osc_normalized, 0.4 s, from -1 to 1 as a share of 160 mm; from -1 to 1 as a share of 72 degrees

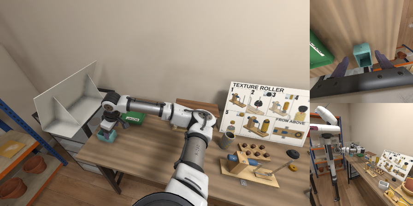R 607 305 80, 4 25 -97, -99 15 0, 78. Base. Camera 253 14 613, 75 12 -65, 16 -99 0

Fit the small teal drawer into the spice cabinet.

[-0.002, 0.062, -0.273, 0.000, -0.001, 0.007, -0.42, 0.000, 0.000, 0.000]
